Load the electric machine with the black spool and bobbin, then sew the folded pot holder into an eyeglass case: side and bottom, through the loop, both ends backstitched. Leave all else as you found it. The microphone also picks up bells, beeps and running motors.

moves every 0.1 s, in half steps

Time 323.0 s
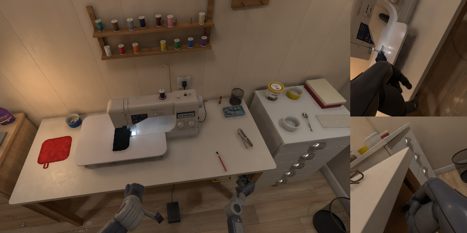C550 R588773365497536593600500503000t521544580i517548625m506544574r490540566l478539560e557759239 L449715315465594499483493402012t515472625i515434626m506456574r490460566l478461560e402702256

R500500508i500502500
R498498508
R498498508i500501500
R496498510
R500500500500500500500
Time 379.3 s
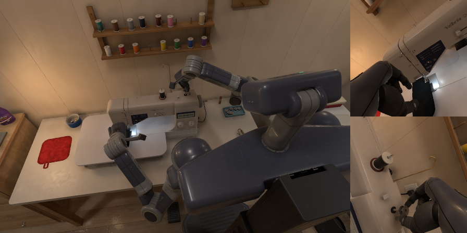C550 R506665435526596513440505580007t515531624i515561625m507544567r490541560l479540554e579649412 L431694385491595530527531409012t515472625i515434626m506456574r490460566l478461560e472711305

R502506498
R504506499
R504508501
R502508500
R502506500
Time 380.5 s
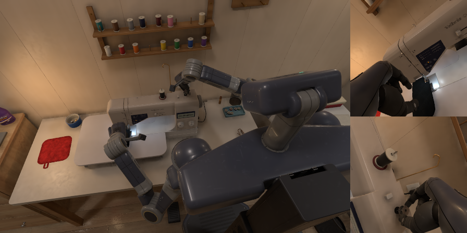C550 R506669435526596513440505580007t515531624i515561625m507544567r490541560l479540554e579652413 L431694385491595530527531409012t515472625i515434626m506456574r490460566l478461560e472711305

hold
R502498498
hold
R502500498
hold
R502502498
hold
R502500498
hold
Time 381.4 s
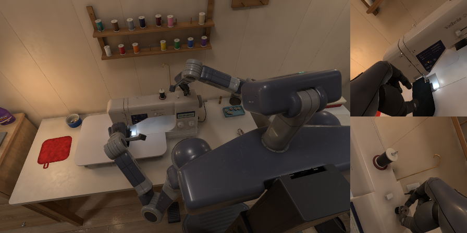C550 R506670435526596513440505580007t515531624i515561625m507544567r490541560l479540554e579652413 L431694385491595530527531409012t515472625i515434626m506456574r490460566l478461560e472711305

R502502498
R502504498
R504504499
R504496499t500507498i501495499m500500499r499501499
hold
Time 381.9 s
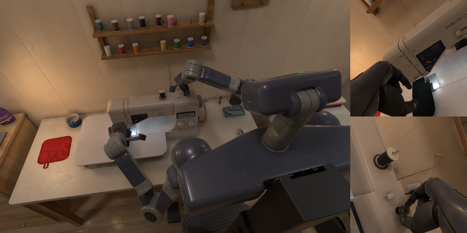C550 R506670435526596513440505580007t515531624i516561625m507544567r490541559l479540554e580652413 L431694385491595530527531409012t515472625i515434626m506456574r490460566l478461560e472711305

hold
hold
hold
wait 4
R504500499
hold
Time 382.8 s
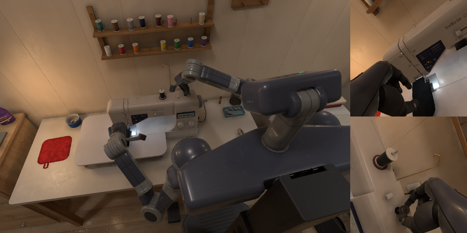C550 R506670435526596513440505580006t515532624i516562626m507544566r490542559l479540554e580652413 L431694385491595530527531409012t515472625i515434626m506456574r490460566l478461560e472711305

hold
R502500498
R502502498
hold
R502502498
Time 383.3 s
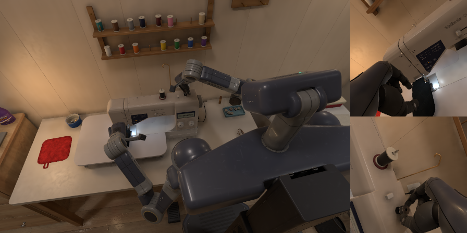C550 R506670435526596513440505580006t515532624i516562626m507544566r490542559l479540554e580652413 L431694385491595530527531409012t515472625i515434626m506456574r490460566l478461560e472711305

hold
R504500499
hold
hold
hold
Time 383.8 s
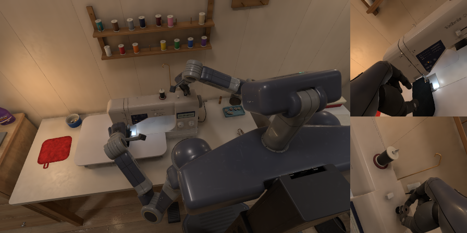C550 R506671435526596513440505580006t515532624i516562626m507544566r490542559l479540554e580653413 L431694385491595530527531409012t515472625i515434626m506456574r490460566l478461560e472711305

hold
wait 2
R502500498
R502502498t501505499i500493498l500500499
R504502499
R504502499
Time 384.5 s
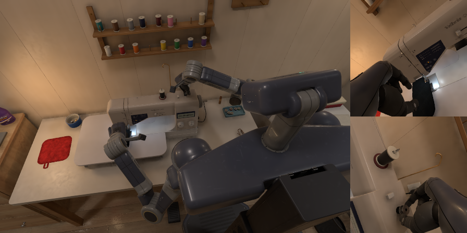C550 R506671436526596513440505580007t516531624i515562626m507544566r490542559l478540553e580653413 L431694385491595530527531409012t515472625i515434626m506456574r490460566l478461560e472711305

hold
R503502497
R503502497
R502504498
hold
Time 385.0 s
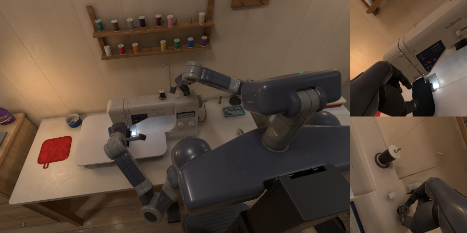C550 R506672435526596513440505580007t516531624i515561625m507544566r490542559l478540553e580654413 L431694385491595530527531409012t515472625i515434626m506456574r490460566l478461560e472711305

R504502499
R505502497
R502502498
R502502498
R502502498
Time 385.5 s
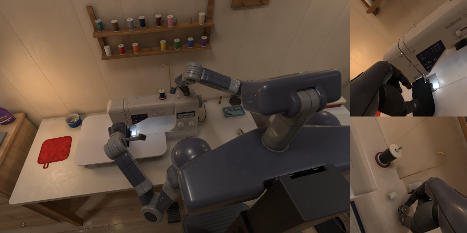C550 R506673435526596513440505580007t516531624i515561625m507544566r490542559l478540553e580654413 L431694385491595530527531409012t515472625i515434626m506456574r490460566l478461560e472711305

R502502498
R504502499
R504502499
R502502498
R502502498
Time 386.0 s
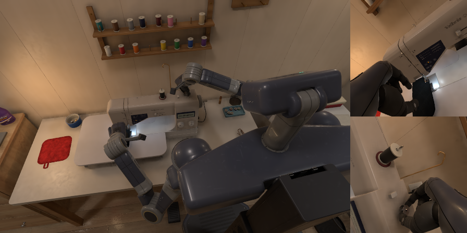C550 R506674436526596513440505580007t516531624i515561625m507544566r490542559l478540553e581655413 L431694385491595530527531409012t515472625i515434626m506456574r490460566l478461560e472711305

R502504498
hold
R502498498
hold
hold
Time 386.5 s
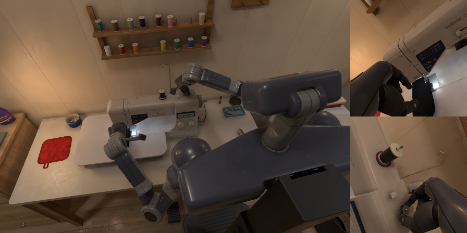C550 R506674436526596513440505580007t516531624i515561625m507544566r490542559l478540553e580655413 L431694385491595530527531409012t515472625i515434626m506456574r490460566l478461560e472711306

hold
hold
hold
Rt499509498i501492498
Rt500512497i502489497m500501499r500501499l500501499
Rm500501498r500501498
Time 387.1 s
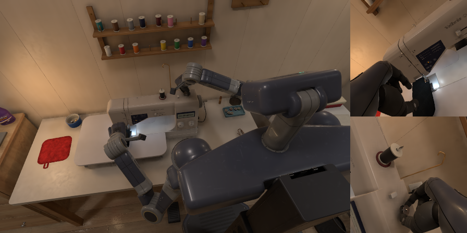C550 R506674436526596513440505580006t515532624i516561626m507545565r490542558l478541553e580655413 L431694385491595530527531409012t515472625i515434626m506456574r490460566l478461560e472711305

R504500499i502488496m500501498r500501498l500501498
R506500499m500500498
hold
R507500497
hold
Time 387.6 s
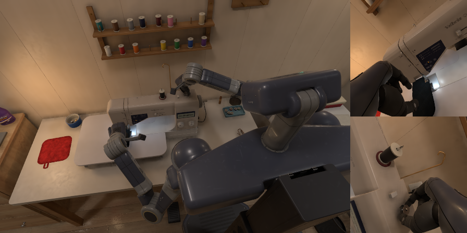C550 R506674435526596513440505580006t516532624i516561625m507545563r490543557l478542551e581655413 L431694385491595530527531409012t515472625i515434626m506456574r490460566l478461560e472711305

R509500498
hold
hold
R508500500
hold
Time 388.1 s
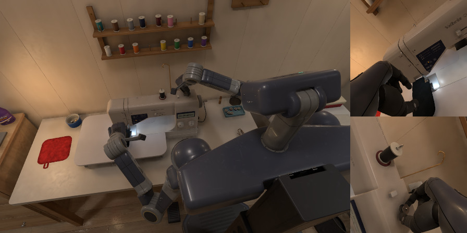C550 R507674436526596513440505580005t516533624i516561625m507545563r490543557l478542551e581655413 L431694385491595530527531409012t515472625i515434626m506456574r490460566l478461560e472711305

R508500500
R507500497
hold
R503500497
R503500497
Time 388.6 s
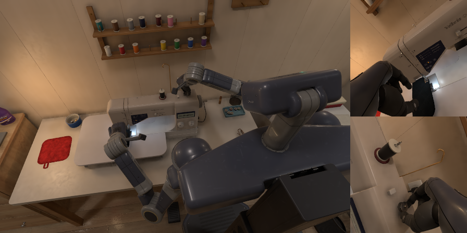C550 R508674436526596513440505580001t516536623i516559625m507545563r490543557l478542551e582655413 L431694385491595530527531409012t515472625i515434626m506456574r490460566l478461560e472711306

R503498497
R503498497
R503498497
hold
Rt498506498i502489496r500500499
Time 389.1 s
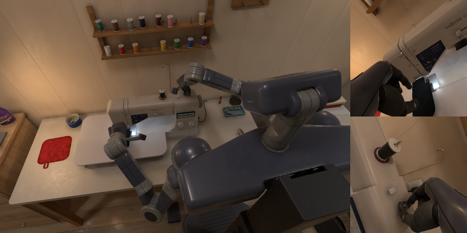C550 R508674436526596513440505580000t517537623i516559625m507545563r490543557l478542551e582656413 L431694385491595530527531409012t515472625i515434626m506456574r490460566l478461560e472711305

hold
hold
Rt498504499i501493498
R499498496t499501500i500498500
R497498495t500499500i500501500
R497498495t501497500i500502500
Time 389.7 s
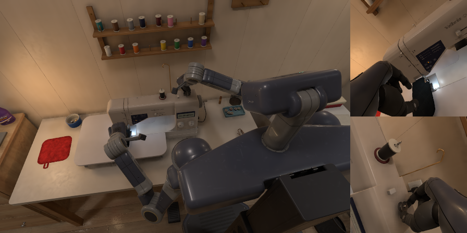C550 R508674436526596513441505580002t516536623i515561625m507545563r490543556l478542551e582655413 L431694385491595530527531409012t515472625i515434626m506456574r490460566l478461560e472711305

Rt501496500i500503500
Rt500494500i500504500m500500501r500500501l500500501
Rt499488500i500510499m500500502r500497503l501499504
Rt499490501i500511500m499499507r500498506l500499503
Ri500507500m499500506r500499504l501498505
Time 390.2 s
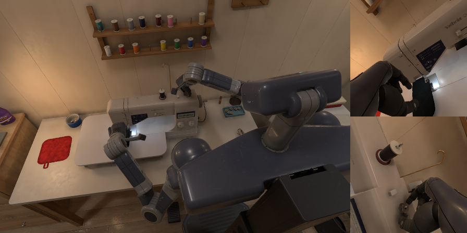C550 R507674435526596513440505580016t516526624i515569625m507545565r490541558l478541553e581655413 L431694385491595530527531409012t515472625i515434626m506456574r490460566l478461560e472711305

Ri500501500m499500506r500500502l500500503
R502492498m500500505r500500502l500500503
R500488498t500499500m500499504l500500502
R499486496m500500502r500500502
R499486496m500500501r500500502
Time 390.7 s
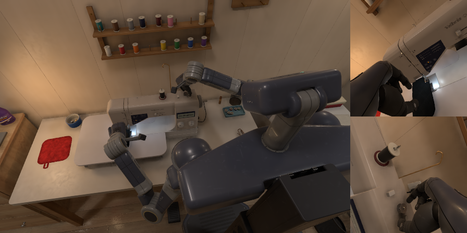C550 R507672436526596513440505580022t516522624i515573625m506543574r490540563l478540558e581654413 L431694385491595530527531409012t515472625i515434626m506456574r490460566l478461560e472711305

R497484497r500500502l501500501
R495482497r500500502
R495480495
R495482493l500499501
R499488496
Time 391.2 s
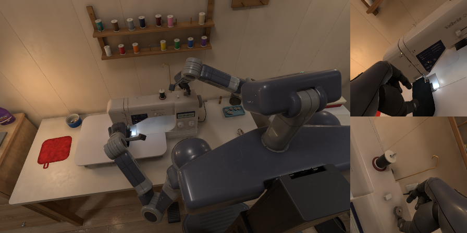C550 R505668435526596513440505580022t515521624i515573625m506543574r490540566l479539559e578651412 L431694385491595530527531409012t515472625i515434626m506456574r490460566l478461560e472711305

hold
R502498498
hold
R501498496
R496498491
R489498483
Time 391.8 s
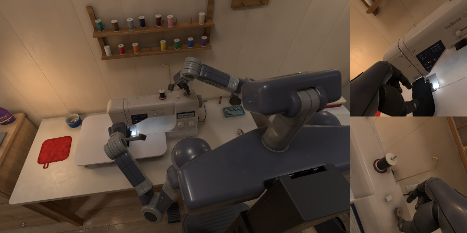C550 R504667434526596513440505580022t515521624i515573625m506543574r490540566l479539560e577651412 L431694385491595530527531409012t515472625i515434626m506456574r490460566l478461560e472711305

R486498481
R484498480
R482500480
R482502480
R482500480
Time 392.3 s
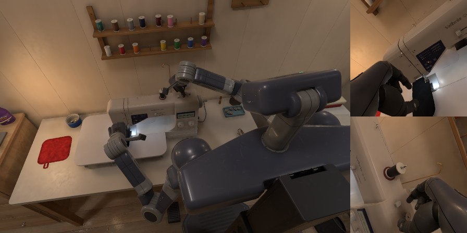C550 R499667428526596513440505580022t515521624i515573625m506543574r490540566l479539560e572650409 L431694385491595530527531409012t515472625i515434626m506456574r490460566l478461560e472711305

R485500483
R489502485
R494504490
R496510491
R497516493
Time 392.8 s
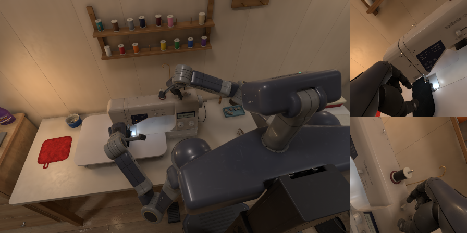C550 R496669425526596513440505580022t515521624i515573625m506543574r490540566l479539560e569650407 L431694385491595530527531409012t515472625i515434626m506456574r490460566l478461560e472711305

R499520496
R500518498
R502510498
hold
hold
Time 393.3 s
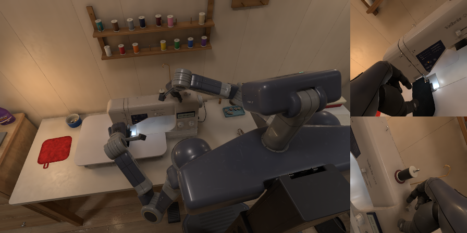C550 R495672425526596513440505580022t515521624i515573625m506543574r490540566l479539560e569653407 L431694385491595530527531409012t515472625i515434626m506456574r490460566l478461560e472711305

Re502492502
R504502499 Le500500500
R506506499
R506504499
R508502500
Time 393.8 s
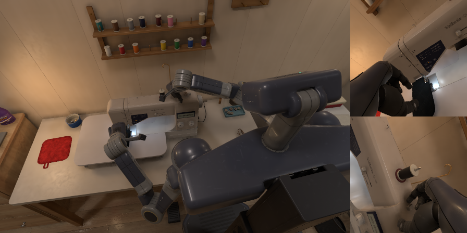C550 R496673425526596513440505580022t515521624i515573625m506543574r490540566l479539560e571652408 L431694385491595530527531409012t515472625i515434626m506456574r490460566l478461560e472711305

R508496500
hold
R506498499
R509498498
R509498498
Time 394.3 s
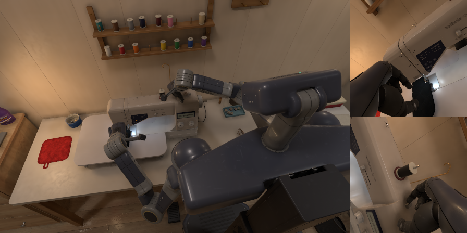C550 R497673425526596513440505580022t515521624i515573625m506543574r490540566l479539560e572652408 L431694385491595530527531409012t515472625i515434626m506456574r490460566l478461560e472711305

R509498498
hold
R506500499i499499501
R508500500i499498501
R510498500
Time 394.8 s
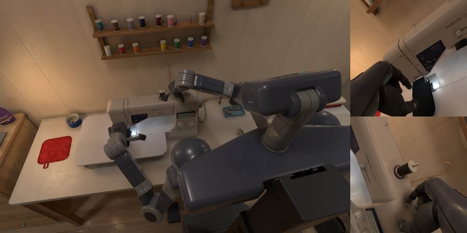C550 R498673426526596513440505580022t515521624i515573626m506544574r490540566l479539560e572653409 L431694385491595530527531409012t515472625i515434626m506456574r490460566l478461560e472711305

R508498500
R508500500
Ri500498499
R506498499
R508498500i500499499
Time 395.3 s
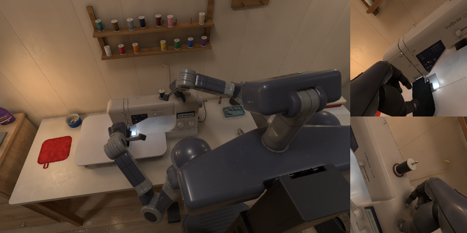C550 R499673426526596513440505580022t515521624i515572625m506544574r490540566l479539560e573653409 L431694385491595530527531409012t515472625i515434626m506456574r490460566l478461560e472711305

R509498498
R507498497
R507498497i500501500
R507500497
R507500497
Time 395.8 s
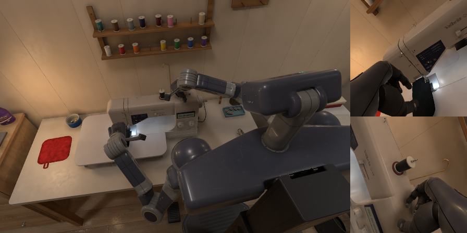C550 R501673426526596513440505580022t515521624i515572625m506544574r490540566l479539560e574654410 L431694385491595530527531409012t515472625i515434626m506456574r490460566l478461560e472711305

hold
Ri500500501
hold
hold
Ri499499500
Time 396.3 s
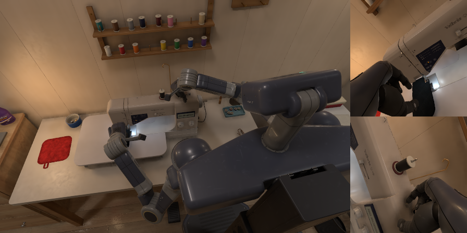C550 R501673426526596513440505580022t515521624i516573626m506544574r490540566l479539560e575654410 L431694385491595530527531409012t515472625i515434626m506456574r490460566l478461560e472711305

hold
hold
Ri499499499
hold
hold
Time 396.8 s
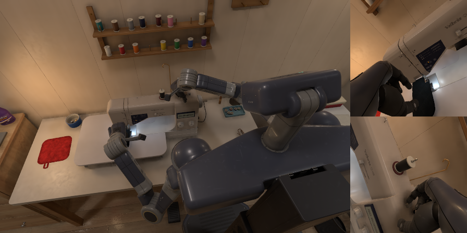C550 R501673426526596513440505580022t515521624i515573625m506544574r490540566l479539560e575654410 L431694385491595530527531409012t515472625i515434626m506456574r490460566l478461560e472711305

Ri500498500
hold
hold
hold
hold
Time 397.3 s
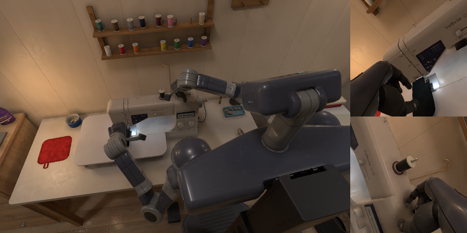C550 R501673426526596513440505580022t515521624i515573625m506544574r490540566l479539560e575654410 L431694385491595530527531409012t515472625i515434626m506456574r490460566l478461560e472711305

hold
hold
Ri499498500
hold
hold
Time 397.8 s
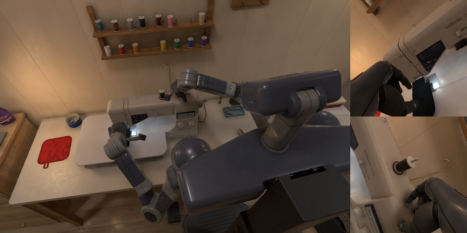C550 R501673426526596513440505580022t515521624i515573626m506544574r490540566l479539560e575654410 L431694385491595530527531409012t515472625i515434626m506456574r490460566l478461560e472711305

Ri499497499
hold
hold
R506498499
Ri500497500
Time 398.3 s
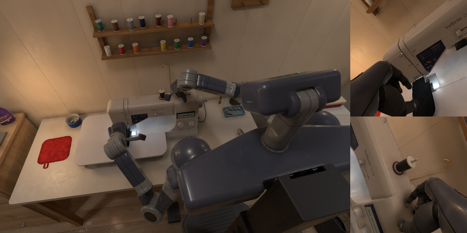C550 R501673426526596513440505580022t515521624i515573625m506544574r490540566l479539560e575654410 L431694385491595530527531409012t515472625i515434626m506456574r490460566l478461560e472711305

hold
hold
hold
hold
hold
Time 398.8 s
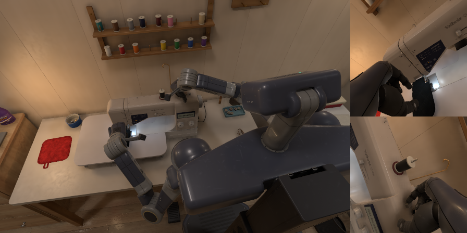C550 R501673426526596513440505580022t515521624i515572626m506544574r490540566l479539560e575654410 L431694385491595530527531409012t515472625i515434626m506456574r490460566l478461560e472711305

hold
hold
Ri500497499
hold
hold
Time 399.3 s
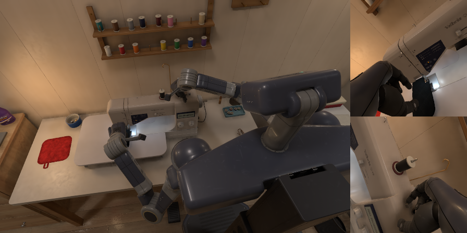C550 R501673426526596513440505580022t515521624i515572625m506544574r490540566l479539560e575654410 L431694385491595530527531409012t515472625i515434626m506456574r490460566l478461560e472711305

hold
hold
hold
Ri499497500
hold
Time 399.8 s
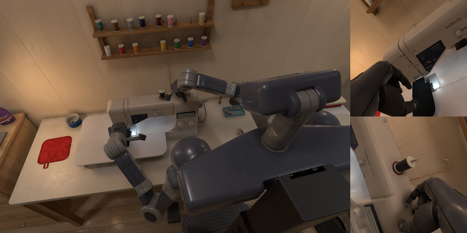C550 R501673426526596513440505580022t515521624i515572625m506544574r490540566l479539560e575654410 L431694385491595530527531409012t515472625i515434626m506456574r490460566l478461560e472711305

hold
hold
hold
Ri499496499
hold
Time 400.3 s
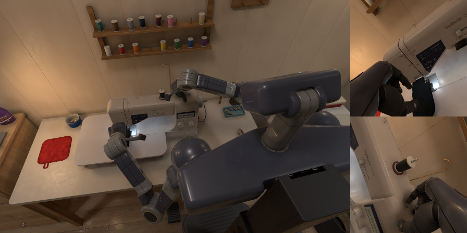C550 R501673426526596513440505580022t515521624i515572625m506544574r490540566l479539560e575654410 L431694385491595530527531409012t515472625i515434626m506456574r490460566l478461560e472711305

R504492499
R504484499
R504478499i500497500
R502476500
R502478500i500501500
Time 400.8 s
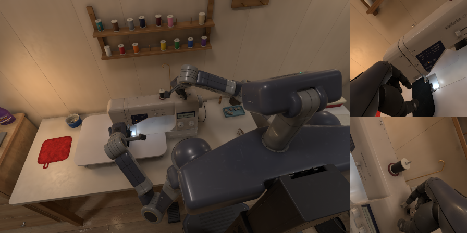C550 R501669426526596513440505580021t515521624i515570625m506543574r490540566l479539560e574651410 L431694385491595530527531409012t515472625i515434626m506456574r490460566l478461560e472711305

R505484503i500502500
R510486512
R516488520
R520490523
R520492523
